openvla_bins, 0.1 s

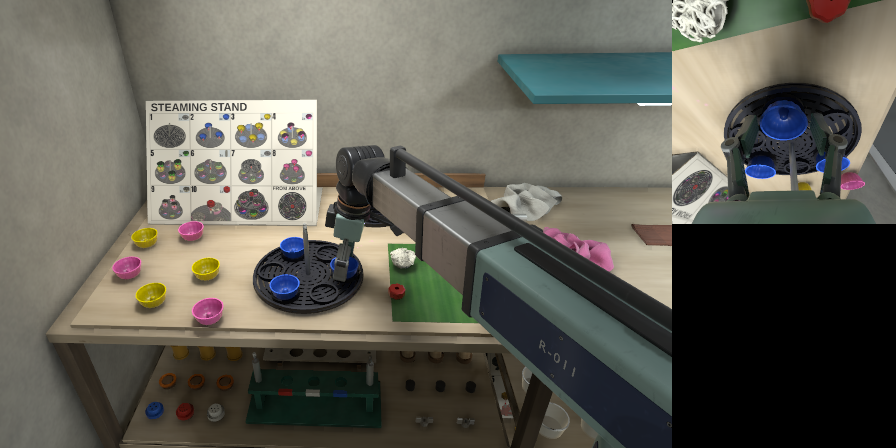R 16 81 987, -12 81 57, -20 54 -82, 67. Base. Camera 1456, -3 -84 -55

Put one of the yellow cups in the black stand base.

127 123 125 128 128 128 177 128 128 128
